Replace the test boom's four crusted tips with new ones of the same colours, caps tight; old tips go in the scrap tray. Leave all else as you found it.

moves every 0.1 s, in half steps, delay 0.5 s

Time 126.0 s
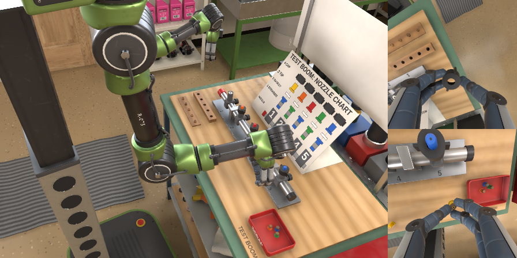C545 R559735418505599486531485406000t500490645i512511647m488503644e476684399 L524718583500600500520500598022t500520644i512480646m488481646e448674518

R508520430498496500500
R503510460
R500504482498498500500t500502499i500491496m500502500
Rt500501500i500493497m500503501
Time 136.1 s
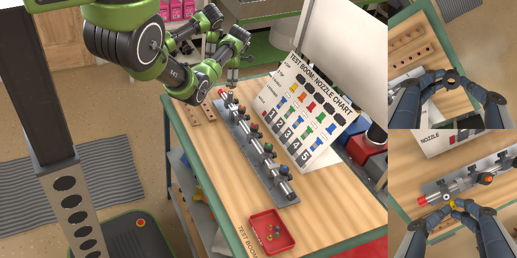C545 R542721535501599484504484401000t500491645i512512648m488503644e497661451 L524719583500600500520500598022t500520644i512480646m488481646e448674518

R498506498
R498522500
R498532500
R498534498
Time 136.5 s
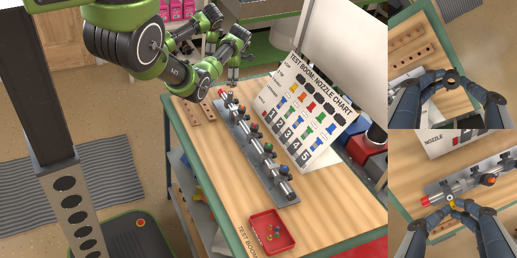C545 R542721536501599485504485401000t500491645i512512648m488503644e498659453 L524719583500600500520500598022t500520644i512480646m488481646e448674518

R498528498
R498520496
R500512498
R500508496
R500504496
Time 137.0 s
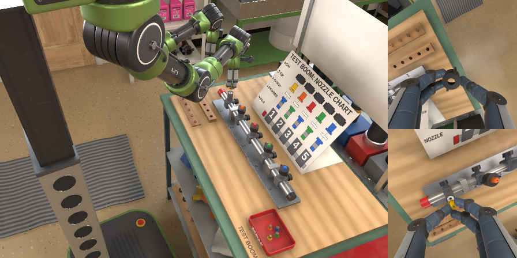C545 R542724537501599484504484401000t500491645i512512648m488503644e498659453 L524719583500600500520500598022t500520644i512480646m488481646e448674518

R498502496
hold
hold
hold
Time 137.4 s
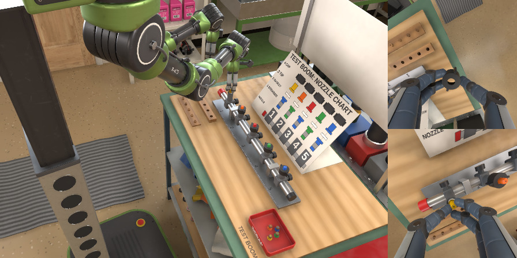C545 R542728537501599484504484401000t500491645i512512648m488503644e498658454 L524719583500600500520500598022t500520644i512480646m488481646e448674518

hold
hold
R498498496
hold
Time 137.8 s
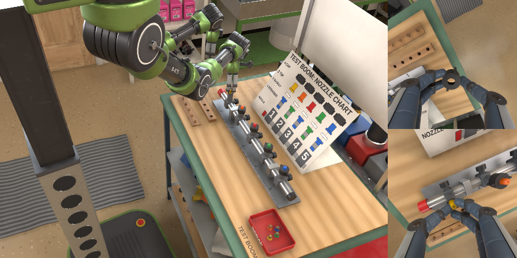C545 R542729537501599485504485401000t500491645i512512648m488503644e498658454 L524719583500600500520500598022t500520644i512480646m488481646e448674518

hold
R498498496t500505498i500491496
R498500496t500502499i500497499
Rt500499500i500501500m500501500
Rt500498500i500502500m500503500
Rt500496500i500503500m500504500
R498496496t500495500i500504499m500505500
R498478496t500488500i500509499m500512502
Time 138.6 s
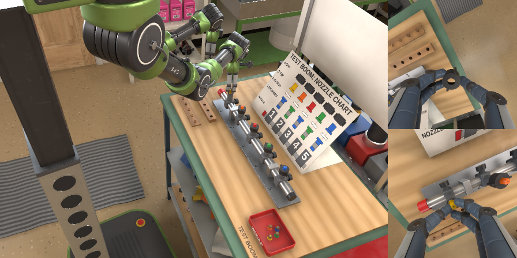C545 R542729537501599485504485401000t500491645i512512648m488503644e498658454 L524719583500600500520500598022t500520644i512480646m488481646e448674518

R499456494t500491500i500506499m500512502
R504440476500502500500i500503500m500510502
R508440453500508500500m500506501 L499496494
R517456415500514500500 L506496478500492502500
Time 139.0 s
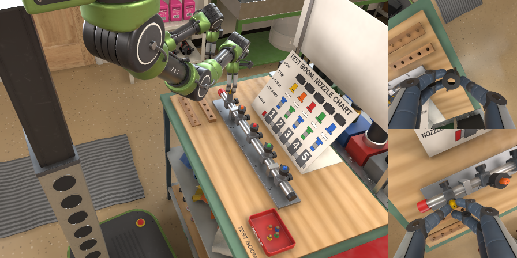C545 R542729537501599485504485401004t500489645i512515648m488505644e498658454 L524719583500600500520500598022t500520644i512480646m488481646e448674518

R524476386500518500500 L516496457500482502500
R528490366498520502500 L526498434500468500500
R530496358498522502500 L531498418500460500500
R530498358498522502500 L534498411500456500500
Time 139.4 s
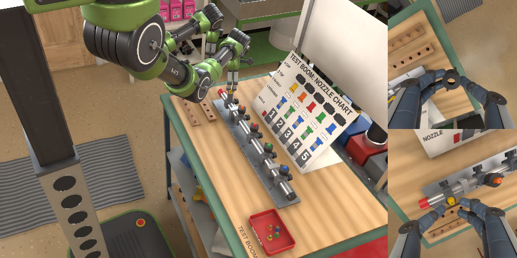C545 R542724536501599485504485401023t500479645i512521647m488517646e498660452 L524719583500600500520500598022t500520644i512480646m488481646e448674518

R530498358498522500500 L536498409500454500500
R528498360500522500500 L536498409500454500500
R528498364500522500500 L536498409500454500500
R525498380498518500500 L536498409500456502500
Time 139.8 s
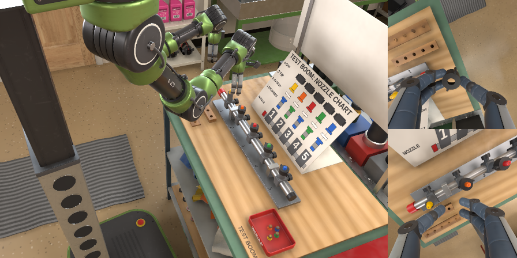C545 R546718520500599485495485401025t500478645i512521647m488520646e495669440 L526718578500600500511500599022t500520644i512480646m488481646e450674517

R520498403498516500500 L534500409500456502500
R511498439 L536498409500454500500
L534500411498454500500
L531508422498454500500
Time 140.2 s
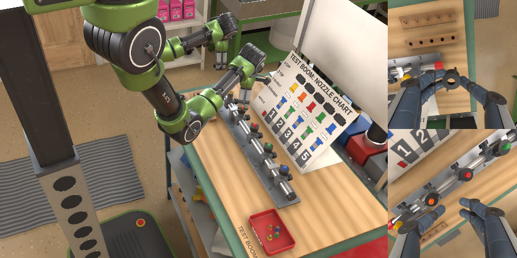C545 R551718496497599485482485403025t500478645i512521647m488520646e491676425 L532718563500600500485500599022t500520644i512480646m488481646e455673512

L521522440498456500500
R498500500 L511534463498458500500
L504542482498462500500
L499540494500466500500
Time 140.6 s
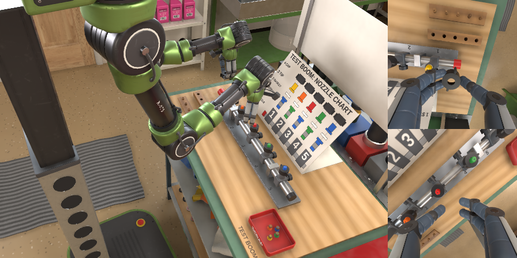C545 R555718479496599486472485405025t500478645i512521647m488520646e488680416 L538719548500600501459499591022t500520644i512481646m488481646e462669508

L498532500500472500500
L496520500500482500500
hold
hold
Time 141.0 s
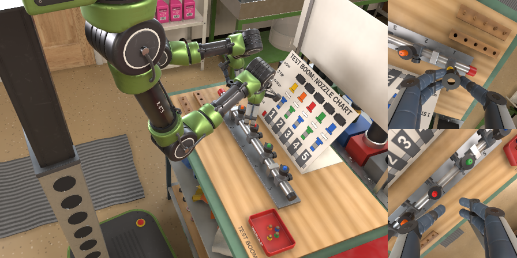C545 R556718477496599485472485405025t500478645i512521647m488520646e487680416 L543722536500600500437500578022t500520644i512481646m488481646e469665506

hold
L498498500
hold
R498498502
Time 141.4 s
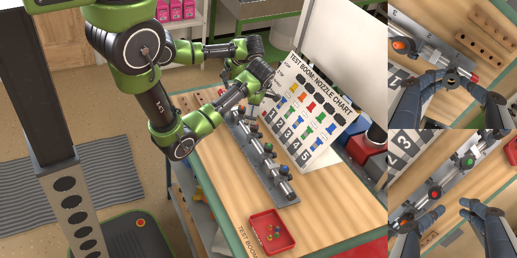C545 R556718477496599485472485405025t500478645i512521647m488520646e487680416 L543728536500600500424500566022t500520644i512481646m488481646e472662507

hold
hold
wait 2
L496500500500498500500
L496502500
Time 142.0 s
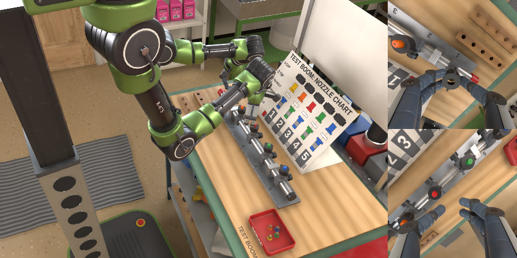C545 R555718478496599485472485405025t500478645i512521647m488520646e487680416 L543728536500600500424500565022t500520644i512481646m488481646e472662507

L496506500
L498508500
L498510500
L498512500
L496512500
L496512500
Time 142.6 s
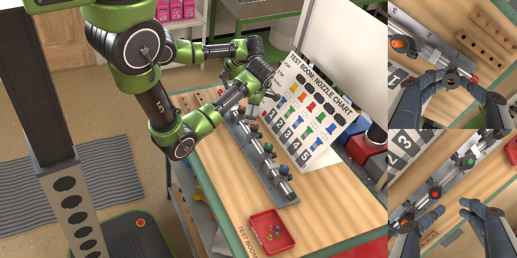C545 R555718478496599485472485405025t500478645i512521647m488520646e487680416 L543728536500600500423500564022t500520644i512481646m488481646e473662507

L498510500500500498500
L498508500
hold
hold
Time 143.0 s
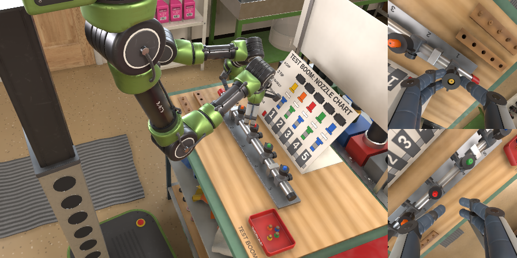C545 R555718478496599485472485405025t500478645i512521647m488520646e487680416 L543730536500600500423500564022t500520644i512481646m488481646e473662507

hold
L498500498500502500500
L498500498500516500500
L498500500500538500500
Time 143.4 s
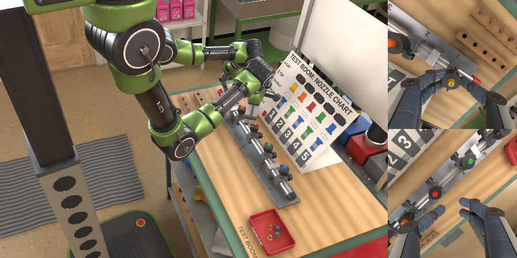C545 R555718478496599485472485405025t500478645i512521647m488520646e487680416 L543732536500600500423500564022t500520644i512481646m488481646e473662507

L498500500500568500500
L500502500500596500500
L500502500502618500500
L500502498502630500500
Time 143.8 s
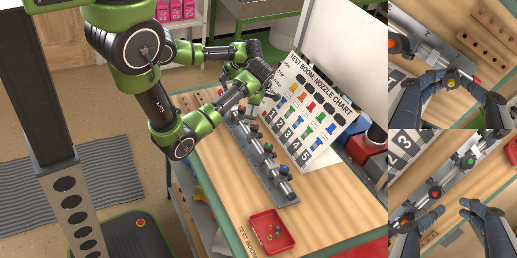C545 R555718478496599485472485405025t500478645i512521647m488520646e487680416 L543733536500600500424501564022t500520644i512481646m488481646e473662507

L500502498502634498500
L500502498502632498500
L500502500502618498500
L500500500502600498500
